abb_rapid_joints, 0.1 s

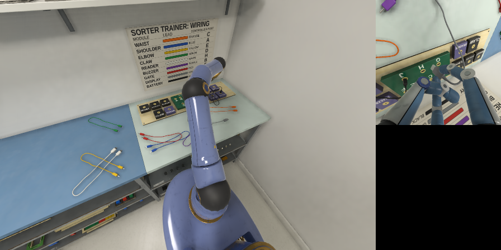R joints 8 51 -50 66 -115 -89 74, 607 -216 133, 28 40 -87, 58 65 49, 22, tips 0 28 102, 13 3 144, -14 3 145. Torso joints 454. Base. Camera 9 117 654, 57 -28 -77, -44 -90 0
MoveAbsJ [8.5,50.8,-49.9,66.4,-114.9,-88.9,73.8], vmax, fine, tool0;
g_MoveTo 21.8;
Set_thumb [0.0,28.3,102.3];
Set_index [13.5,2.7,143.7];
Set_middle [-14.3,3.1,144.6];
Set_torso [454.3];
Set_base [0.0,0.0,0.0];

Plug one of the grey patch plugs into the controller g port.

MoveAbsJ [5.7,48.4,-50.4,73.2,-110.9,-83.0,78.1], vmax, fine, tool0;
g_MoveTo 6.7;
Set_thumb [0.0,28.1,101.8];
Set_index [-0.3,0.2,137.0];
Set_middle [-0.5,1.7,138.7];
